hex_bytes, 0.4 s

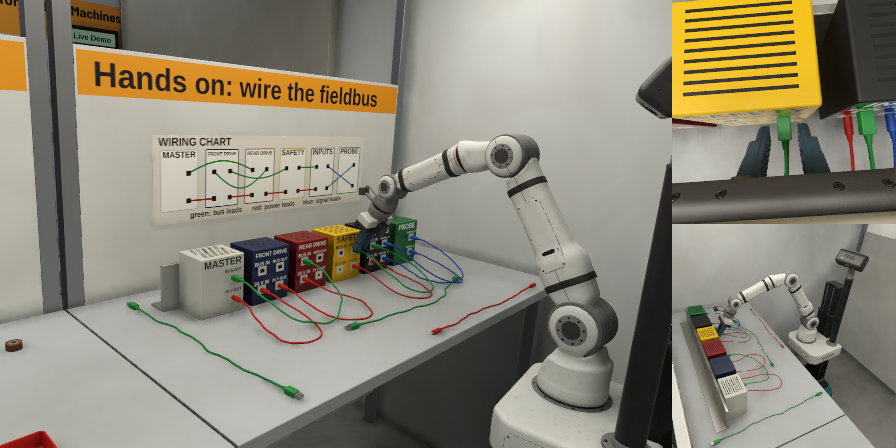R 98 398 1535, -34 88 33, 68 -1 73, 28. Base. Camera 510, 1 21 98, 100 -6 0

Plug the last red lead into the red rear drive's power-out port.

5A4715599907809612BF4800800800
